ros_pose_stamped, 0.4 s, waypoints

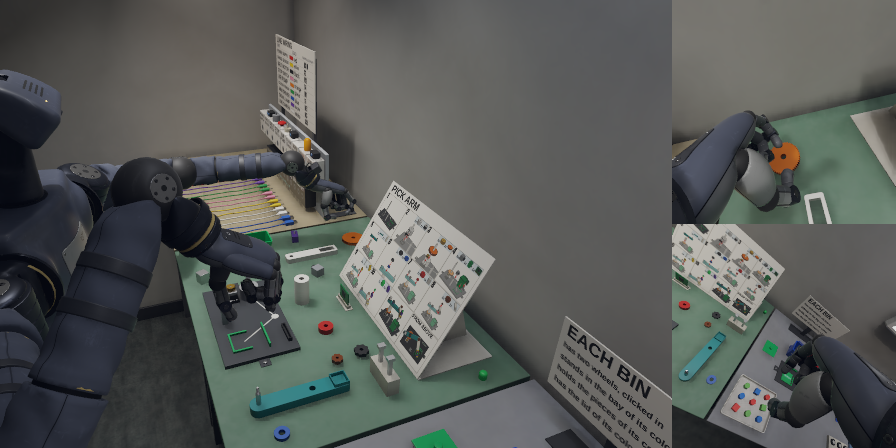R 421 -301 364, 0 0 -100, 98 19 0, 23, tips 14 21 124, 15 74 125, 6 43 74, -10 40 66, -21 39 59. L 699 454 94, 19 -34 -92, -92 -39 -5, 18, tips 17 -24 106, 17 -70 108, 6 -44 74, -10 -40 66, -21 -39 59. Base. Camera 426 -872 788, 17 87 -47, 98 -18 1
right_pose: {position: {x: 0.4206, y: -0.3005, z: 0.3639}, orientation: {x: -0.635, y: -0.772, z: -0.001, w: 0.000}}
right_gripper: {position: 0.0228}
right_thumb: {thumb_x: 0.0145, thumb_y: 0.0207, thumb_z: 0.1241}
right_index: {index_x: 0.0148, index_y: 0.0736, index_z: 0.1251}
right_middle: {middle_x: 0.0064, middle_y: 0.0433, middle_z: 0.0740}
right_ring: {ring_x: -0.0098, ring_y: 0.0399, ring_z: 0.0657}
right_little: {little_x: -0.0211, little_y: 0.0387, little_z: 0.0593}
left_pose: {position: {x: 0.6987, y: 0.4537, z: 0.0944}, orientation: {x: 0.814, y: -0.545, z: 0.179, w: 0.091}}
left_gripper: {position: 0.0182}
left_thumb: {thumb_x: 0.0169, thumb_y: -0.0238, thumb_z: 0.1063}
left_index: {index_x: 0.0168, index_y: -0.0704, index_z: 0.1076}
left_middle: {middle_x: 0.0065, middle_y: -0.0435, middle_z: 0.0738}
left_ring: {ring_x: -0.0098, ring_y: -0.0402, ring_z: 0.0662}
left_little: {little_x: -0.0214, little_y: -0.0387, little_z: 0.0592}
base: {forward: 0.0000, left: 0.0000, turn_left: 0.000}

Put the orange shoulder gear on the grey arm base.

right_pose: {position: {x: 0.4206, y: -0.3007, z: 0.3638}, orientation: {x: -0.635, y: -0.772, z: -0.001, w: 0.001}}
right_gripper: {position: 0.0232}
right_thumb: {thumb_x: 0.0146, thumb_y: 0.0206, thumb_z: 0.1242}
right_index: {index_x: 0.0148, index_y: 0.0733, index_z: 0.1251}
right_middle: {middle_x: 0.0063, middle_y: 0.0437, middle_z: 0.0734}
right_ring: {ring_x: -0.0099, ring_y: 0.0400, ring_z: 0.0657}
right_little: {little_x: -0.0208, little_y: 0.0386, little_z: 0.0592}
left_pose: {position: {x: 0.7370, y: 0.4815, z: 0.0736}, orientation: {x: 0.874, y: -0.424, z: 0.216, w: 0.100}}
left_gripper: {position: 0.0179}
left_thumb: {thumb_x: 0.0169, thumb_y: -0.0240, thumb_z: 0.1063}
left_index: {index_x: 0.0166, index_y: -0.0703, index_z: 0.1075}
left_middle: {middle_x: 0.0065, middle_y: -0.0436, middle_z: 0.0737}
left_ring: {ring_x: -0.0099, ring_y: -0.0401, ring_z: 0.0658}
left_little: {little_x: -0.0208, little_y: -0.0389, little_z: 0.0590}
